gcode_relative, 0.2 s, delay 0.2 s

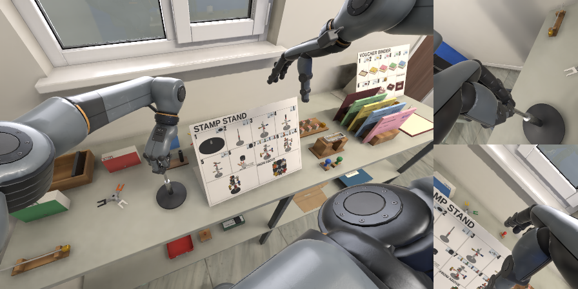R 421 -436 377, 0 0 -100, 100 0 0, 96, tips 17 -13 122, 29 106 124, 6 107 125, -18 107 121. L 502 -62 179, -1 0 -100, 70 -72 -1, 0, tips 18 -42 122, 24 -49 124, 6 -56 124, -14 -42 57. Base. Camera 121 -40 622, 61 -35 -72, -49 -87 0

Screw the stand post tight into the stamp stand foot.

T2 G91 G1 X-1.0 Y-0.3 Z0.1 A-0.3 B0.2 C-13.1 S0.0
